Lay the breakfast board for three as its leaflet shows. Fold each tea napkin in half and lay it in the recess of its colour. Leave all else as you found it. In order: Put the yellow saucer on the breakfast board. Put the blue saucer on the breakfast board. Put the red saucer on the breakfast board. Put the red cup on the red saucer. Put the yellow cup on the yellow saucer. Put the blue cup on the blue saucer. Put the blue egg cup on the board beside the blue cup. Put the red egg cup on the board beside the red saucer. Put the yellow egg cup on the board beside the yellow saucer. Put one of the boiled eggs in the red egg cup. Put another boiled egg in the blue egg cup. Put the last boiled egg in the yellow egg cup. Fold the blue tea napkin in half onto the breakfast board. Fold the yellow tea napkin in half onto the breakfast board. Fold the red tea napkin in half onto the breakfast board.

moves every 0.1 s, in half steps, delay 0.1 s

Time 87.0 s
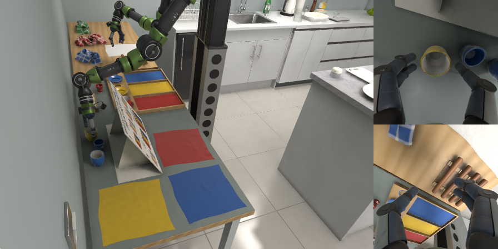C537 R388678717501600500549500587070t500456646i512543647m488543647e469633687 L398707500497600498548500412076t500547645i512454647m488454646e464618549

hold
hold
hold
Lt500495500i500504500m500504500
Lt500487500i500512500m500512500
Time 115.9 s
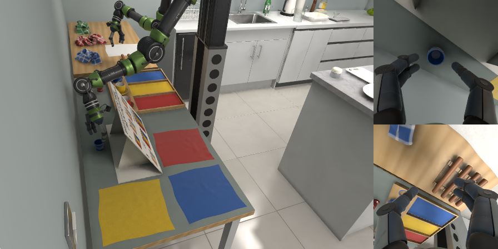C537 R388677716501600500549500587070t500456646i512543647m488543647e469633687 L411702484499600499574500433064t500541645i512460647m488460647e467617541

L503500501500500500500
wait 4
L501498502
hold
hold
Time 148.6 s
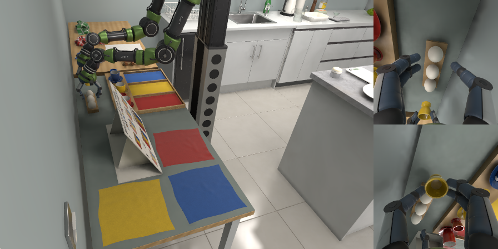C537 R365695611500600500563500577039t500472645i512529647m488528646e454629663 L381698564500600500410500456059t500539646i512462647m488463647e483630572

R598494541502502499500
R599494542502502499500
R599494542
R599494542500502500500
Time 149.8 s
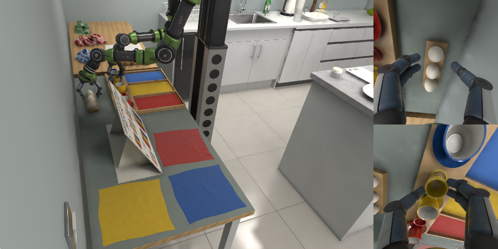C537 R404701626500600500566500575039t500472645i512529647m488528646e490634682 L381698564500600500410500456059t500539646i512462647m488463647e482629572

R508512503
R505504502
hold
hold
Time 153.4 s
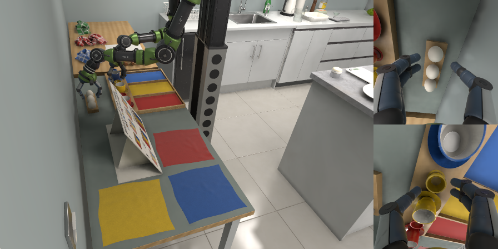C537 R405699627500600500566500575057t500462645i512537647m488537646e492634683 L381698564500600500410500456059t500539646i512462647m488463647e483630572

R459438485500496500500
R427458477502492499500t500498500m500502500
R400478469502490499500
R387490464500488500500
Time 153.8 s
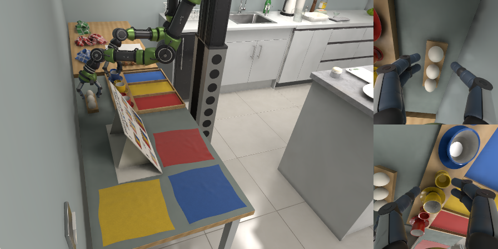C537 R395691624500600500563500578061t500460645i512538647m488538646e483635678 L381698564500600500410500456059t500539646i512462647m488463647e482629572

R385494465500488500500
R393494468500488500500
R415494475500490500500
R441496484498492501500
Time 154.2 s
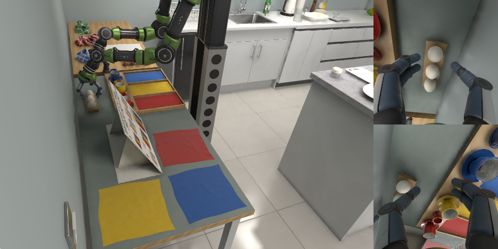C537 R379690619501600501558499581061t500460645i512538647m488539646e469633671 L381698564500600500410500456059t500539646i512462647m488463647e483630572

R468498492
hold
hold
hold
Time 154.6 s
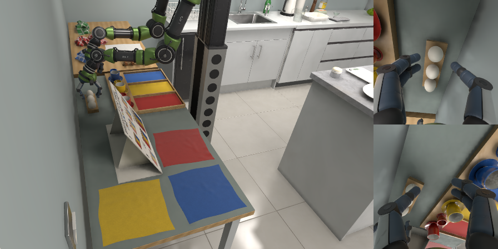C537 R373690618500600500556500583061t500460645i512538647m488539646e461632668 L381698564500600500410500456059t500539646i512462647m488463647e483630572

hold
hold
hold
R502500499
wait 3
R503500501 L502504499
L502512499
L503524501
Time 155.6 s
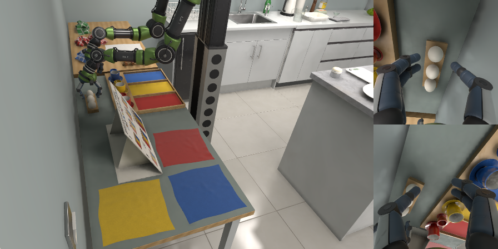C537 R373690617500600500556500583061t500460645i512538647m488539646e461632668 L381698564500600500410500456059t500539646i512462647m488463647e483630572

L503532501
L501540502
L500546500
L500546500
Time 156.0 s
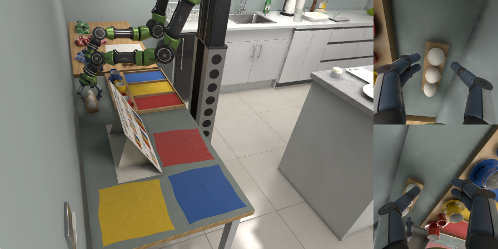C537 R373690618500600500556500583061t500460645i512538647m488539646e461632668 L381704564500600500410500456059t500539646i512462647m488463647e481629572

L502544499
L503534501
L503524501
hold
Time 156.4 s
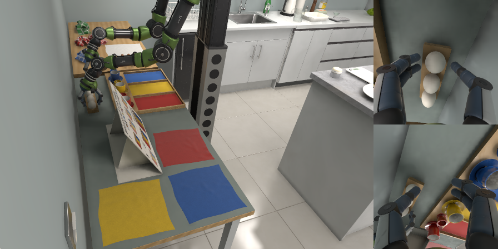C537 R373690618500600500556500583061t500460645i512538647m488539646e461632668 L381711564500600500410500456059t500539646i512462647m488463647e479628572

hold
hold
hold
Lt500492500i500508500m500509500
Lt500488500i500512500m500512500
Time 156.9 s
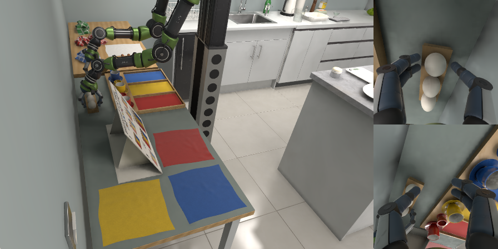C537 R373690618500600500556500583061t500460645i512538647m488539646e461632668 L381712564500600500410500456057t500537646i512463647m488464647e479628572

Lt500488500i500512500m500512500
Lt500492500i500508500
Lt500497499i500502499m500503499
Lt500495498i500503499m500503499
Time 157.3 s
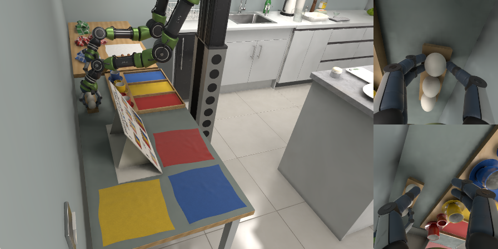C537 R373690618500600500556500583061t500460645i512538647m488539646e461632668 L381712564500600500410500456038t500528646i512473647m488474647e479628572

hold
Lt500493499i500505499m500505499
hold
Lt500494499
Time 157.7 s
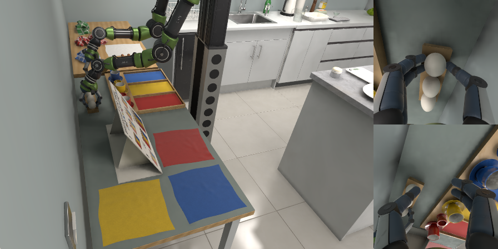C537 R373690618500600500556500583061t500460645i512538647m488539646e461632668 L381712564500600500410500456037t500527645i512473647m488474647e479628572

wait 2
L503494501
L503488501
L503478501
L502468499
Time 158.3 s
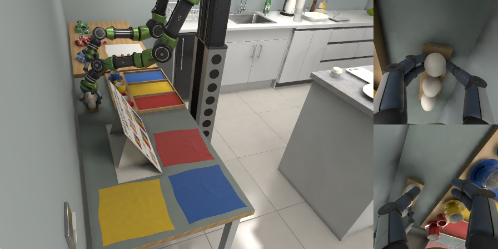C537 R373690618500600500556500583061t500460645i512538647m488539646e461632668 L381711564500600500410500456037t500527645i512473647m488474647e479628572

L502462499
L502458499
L503456501
L504454500
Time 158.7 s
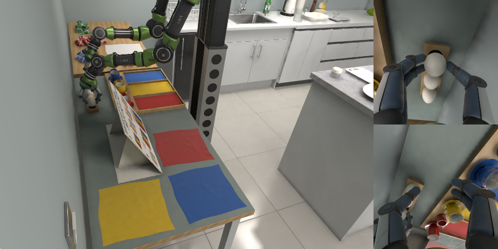C537 R373690618500600500556500583061t500460645i512538647m488539646e461632668 L381705564500600500410500456036t500527645i512473647m488474647e481629572

L511450506
L523448514500502500500
L545456529
L566466541
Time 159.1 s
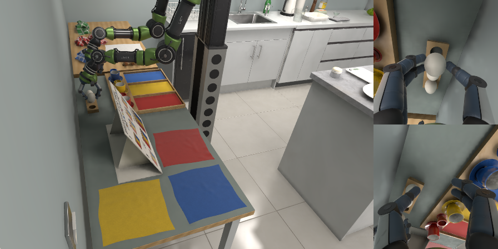C537 R373690618500600500556500583061t500460645i512538647m488539646e461632668 L382698565500600500410499456036t500527645i512473647m488474647e484630572

L580478550500504500500
L588484552
L590490553500504500500
L590490553502504499500
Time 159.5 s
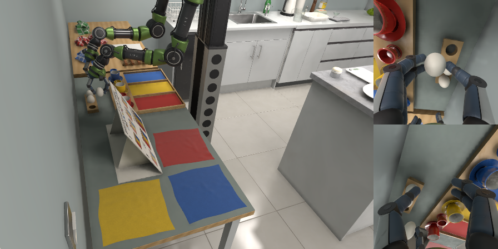C537 R373690618500600500556500583061t500460645i512538647m488539646e461632668 L395694573499600499409499458036t500527645i512473647m488474647e500634573

R502498499 L589490555502504499500
L587490556
L580498550500504500500
L571508543
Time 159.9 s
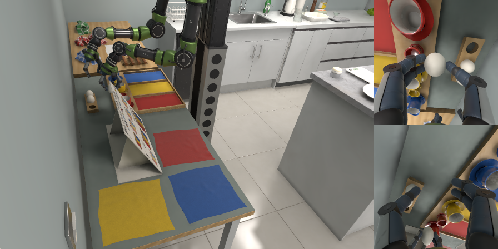C537 R373690617500600500556500583061t500460645i512538647m488539646e461632668 L408692581499600500408499460036t500527645i512473647m488474647e509635572

L554520534
L535526522
L521526513
L512520508
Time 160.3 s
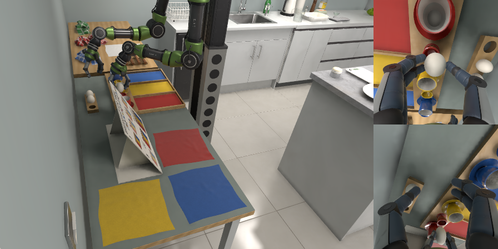C537 R373690617500600500556500583061t500460645i512538647m488539646e461632668 L418695587499600500408499461036t500527645i512473647m488474647e517635570

L509512505
hold
hold
hold
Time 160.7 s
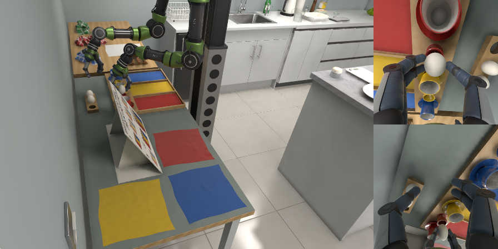C537 R373690617500600500556500583061t500460645i512538647m488539646e461632668 L419697588499600500408499461036t500527645i512473647m488474647e518635570

hold
L502500499
L500502500
L500506500
L503508501
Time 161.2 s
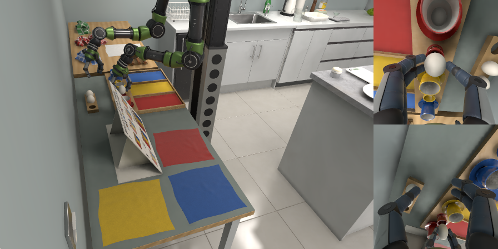C537 R373690617500600500556500583061t500460645i512538647m488539646e461632668 L419698588499600500408499461036t500527645i512473647m488474647e518635570

L503510501
L503512503
L503512501
L503514501
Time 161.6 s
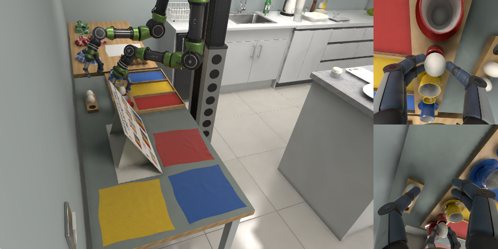C537 R373690617500600500556500583061t500460645i512538647m488539646e461632668 L419700589499600500408499461036t500527645i512473647m488474647e518635570

L502514499
L502512499
L502508499500500500500
L503506501
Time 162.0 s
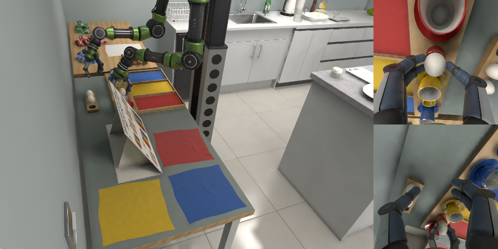C537 R373690617500600500556500583061t500460645i512538647m488539646e461632668 L419702588499600500408499461036t500527645i512473647m488474647e518635570

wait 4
Lt500497499i500503499m500503499
Lt500499500i500501500m500501500
Lt500502500i500498500m500498500
Lt500503500i500497500m500497500
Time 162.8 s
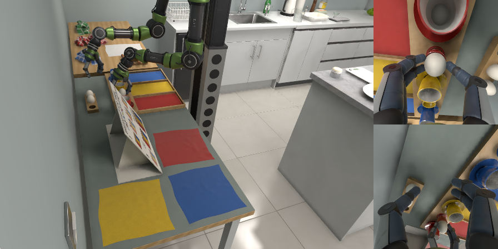C537 R373690617500600500556500583061t500460645i512538647m488539646e461632668 L419703589500600500408500461038t500528646i512473647m488474647e518635570

Lt500504500i500496500m500496500
Lt500507500i500492500m500492500
Lt500508500m500492500
Lt500506500i500494500
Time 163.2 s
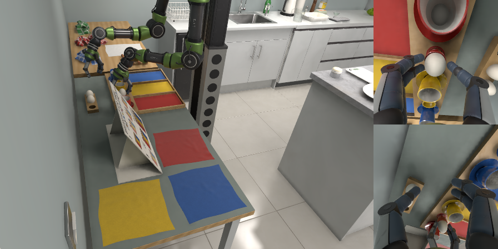C537 R373690617500600500556500583061t500460645i512538647m488539646e461632668 L419703589500600500408500461046t500532646i512469647m488469647e518635570

Li500497500
hold
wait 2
R501500493 L500490500
R501500482 L501476502
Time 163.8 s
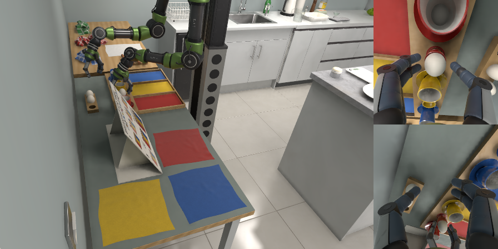C537 R373690617500600500556500583061t500460645i512538647m488539646e461632668 L419703589500600500408500461057t500538646i512463647m488464647e518635570

R499502461500502500500 L500456500
R498502444 L500440500
R495500428500504500500 L498426494
R495500422 L489422485
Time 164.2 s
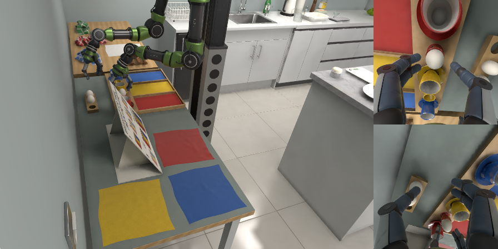C537 R372691610501600500557500582061t500460645i512538647m488539646e458630665 L419694588499600500408499461057t500538646i512463647m488464647e518635570

R496502421501504502500 L468440461500498500500
R496508425 L445464437500496500500
R497516438 L422486416
R497524451500502500500 L412498407500494500500
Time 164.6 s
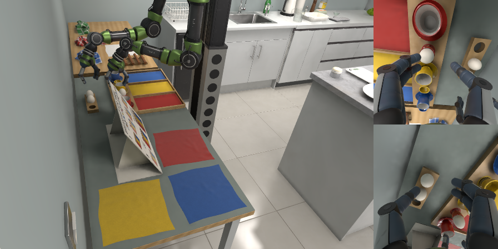C537 R371692597500600501558499581061t500460645i512538647m488539646e453628658 L411687580500600500408500460058t500538646i512463647m488464647e513635572

R499526468 L411502405
R499526478 L417504414498494501500
R502522488 L433502431498496501500
R502516495 L453500451
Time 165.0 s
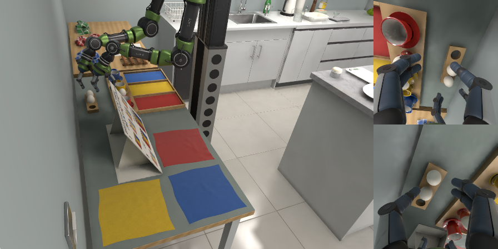C537 R370697593501600501559499581061t500460645i512538647m488539646e451626655 L397688565500600500410500457058t500538646i512463647m488464647e500634572

R501508497 L473498472
hold
hold
hold
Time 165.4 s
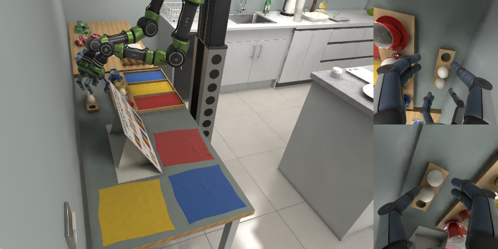C537 R370698592500600500559499581061t500460645i512538647m488539646e451626655 L394688562500600500410500457058t500538646i512463647m488464647e496633571

hold
R501504502
R500510500
R500520500
R500530500
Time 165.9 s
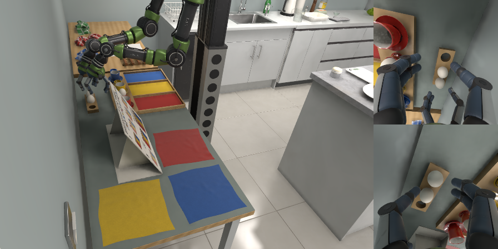C537 R370700592500600500559499581061t500460645i512538647m488539646e450626655 L394688562500600500410500457058t500538646i512463647m488464647e496633571

R500538500
R500544500
R502544499
R502542499
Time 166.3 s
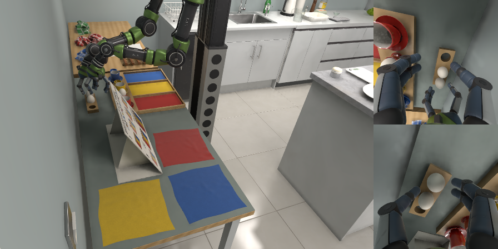C537 R370707592501600501559499581061t500460645i512538647m488539646e448624653 L394688562500600500410500457058t500538646i512463647m488464647e496633571

R504532498
R502524499
hold
hold
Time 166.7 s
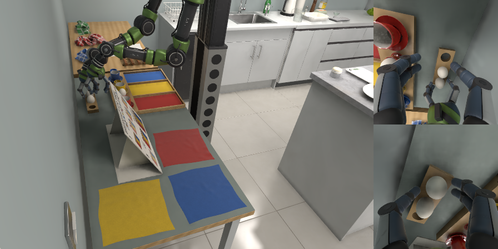C537 R370711592501600501559499581061t500460645i512538647m488539646e446623652 L394688562500600500410500457058t500538646i512463647m488464647e496633571

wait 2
Rt500508500i500492500m500492500
Rt500512500i500488500m500488500
Rt500512500i500488500m500488500
Rt500512500i500488500m500488500
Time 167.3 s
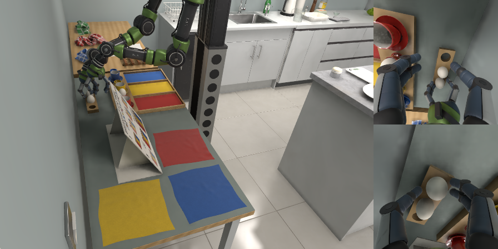C537 R370712591500600500559499581045t500468645i512531647m488531647e446623652 L394688562500600500410500457058t500538646i512463647m488464647e496633571

Rt500502500i500498500m500499500
Rt500502499i500497499m500499499
L502500499
Rt500506499i500493499m500494499
Rt500506499
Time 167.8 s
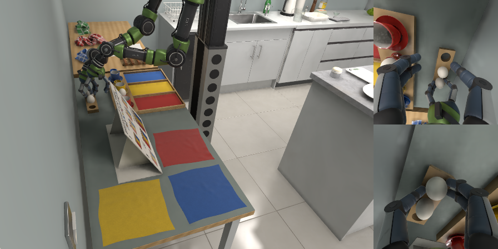C537 R370712592500600500559499581038t500473645i512528647m488527646e446623652 L394688562500600500410500457058t500538646i512463647m488464647e496633571

hold
hold
R503494501i500494498m500496499
R501488502
R503478501
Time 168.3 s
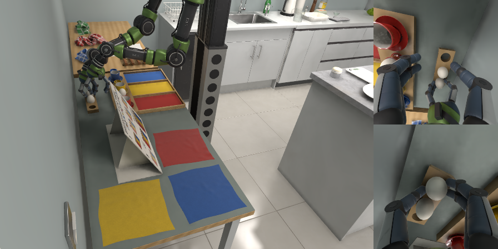C537 R370711591500600500559499581036t500473645i512527647m488526647e446623652 L394688562500600500410500457058t500538646i512463647m488464647e496633571

R502468499
R502462499
R501460502
R501458502
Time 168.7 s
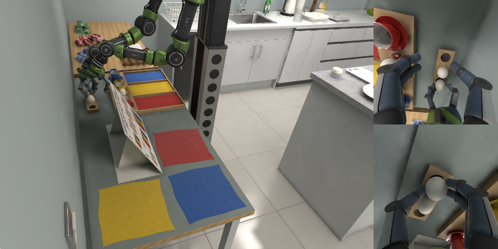C537 R370707591500600500559500581036t500473645i512527647m488526647e448624653 L394688562500600500410500457058t500538646i512463647m488464647e496633571

R502456504
R501450513
R506448528
R509454557500502500500
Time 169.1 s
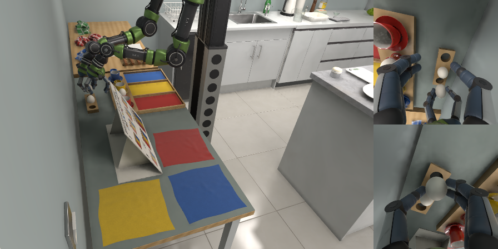C537 R370700592500600500559500581036t500473645i512527647m488526647e450625654 L394688562500600500410500457058t500538646i512463647m488464647e496633571

R514464583 L501498502
R518474603500504500500 L498498505
R520480611 L491500510
R521484615500504500500 L482504519
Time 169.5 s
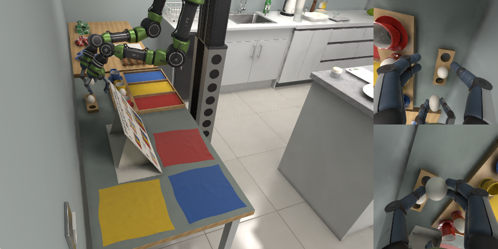C537 R372694605500600500560500580036t500473645i512527647m488526647e458630664 L393688562500600500410500457058t500538646i512463647m488464647e496633571

R521486615 L472506525
R520486618502504499500 L468506531
R520486618 L465506535
R522486617502504499500 L464506537
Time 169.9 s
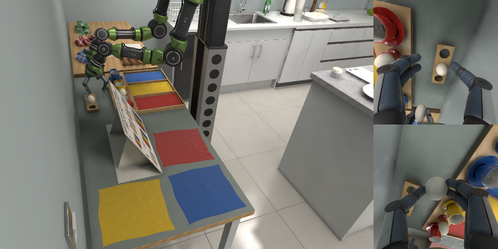C537 R375691624500600500562500579036t500473645i512527647m488526647e467633672 L389689566500600500410500457058t500538646i512463647m488464647e491632572

R524486612 L464506537500502500500
R525490604 L463506536
R527494597 L462506534
R532498591 L465510530
